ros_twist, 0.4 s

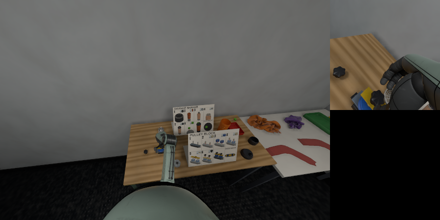R 590 -9 134, 0 0 -100, 94 33 0, 48, tips 19 22 149, 31 90 150, 8 90 150, -13 48 80. Base. Head -5 43. Camera 112 -7 976, 72 -6 -69, -8 -100 0

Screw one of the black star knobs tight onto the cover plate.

twist: {linear: {x: -0.001, y: 0.001, z: -0.015}, angular: {x: 0.00, y: 0.02, z: 0.49}}
gripper: {position: 0.048}
thumb: {thumb_x: 0.000, thumb_y: 0.000, thumb_z: 0.000}
index: {index_x: 0.000, index_y: 0.000, index_z: 0.000}
middle: {middle_x: 0.000, middle_y: 0.000, middle_z: 0.000}
ring: {ring_x: 0.000, ring_y: 0.000, ring_z: 0.000}
cmd_vel: {linear: {x: 0.000, y: 0.000}, angular: {z: 0.000}}
head: {pan: 0.00, tilt: 0.00}
